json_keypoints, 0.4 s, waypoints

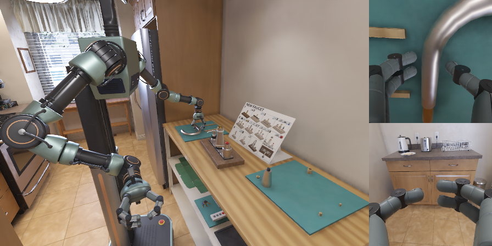R 212 -582 1100, 36 -93 -7, -93 -36 0, 16, tips 0 -17 130, 12 16 130, -12 16 130. L 508 464 889, 0 -1 -100, -98 -22 1, 40, tips 0 30 145, 12 -27 146, -12 -28 146. Base. Camera 305 -923 1498, 6 93 -37, 100 -8 -5
{"right": {"points": [168.4, -470.1, 1108.2, 228.4, -575.2, 1099.8, 194.6, -588.3, 1100.0], "thumb": [0.0, -17.3, 129.6], "index": [11.5, 15.5, 130.4], "middle": [-11.5, 16.4, 130.3]}, "left": {"points": [509.0, 464.9, 1009.2, 479.0, 457.6, 889.4, 537.9, 470.9, 889.1], "thumb": [0.0, 30.0, 144.8], "index": [11.5, -27.4, 145.9], "middle": [-11.5, -27.6, 145.7]}, "base": [0.0, 0.0, 0.000]}

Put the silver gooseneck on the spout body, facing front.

{"right": {"points": [168.5, -470.1, 1108.3, 228.6, -575.2, 1099.9, 194.7, -588.3, 1099.9], "thumb": [0.0, -18.0, 130.2], "index": [11.5, 16.3, 130.4]}, "left": {"points": [508.9, 464.6, 1010.7, 484.4, 458.6, 890.9, 532.3, 469.4, 890.6], "thumb": [0.0, 23.2, 145.7], "index": [11.5, -21.7, 146.7], "middle": [-11.5, -22.9, 146.8]}, "base": [0.1, 0.1, 0.000]}
